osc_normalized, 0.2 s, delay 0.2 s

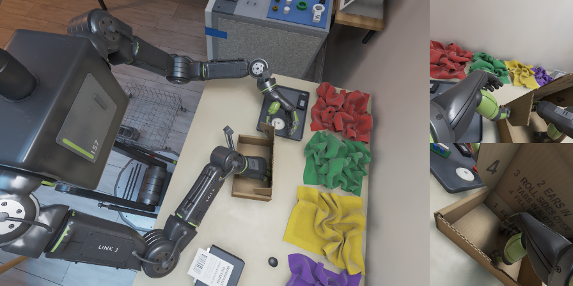R 508 53 817, 2 0 -100, 97 23 2, 49, tips 13 15 124, 21 79 125, 4 78 125, -12 80 122, -27 82 110. L 573 183 910, -1 -85 -52, -100 0 1, 54, tips 13 -16 124, 21 -85 126, 4 -85 126, -12 -85 122, -27 -88 109. Base. Camera 423 -176 1615, -8 36 -93, 98 18 -1

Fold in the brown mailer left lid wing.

[0.000, -0.004, -0.001, 0.002, 0.005, 0.004, -0.09, 0.000, 0.000, 0.000, 0.000, 0.000, 0.000, 0.000, 0.000, 0.000, 0.000, 0.000, 0.000, 0.000, 0.000, 0.000, 0.029, -0.114, 0.018, 0.000, 0.000, 0.000, -0.42, 0.004, 0.007, 0.002, 0.000, 0.000, 0.000, 0.000, 0.000, 0.000, 0.000, 0.000, 0.000, 0.000, 0.000, 0.000, 0.000, 0.000, 0.000]
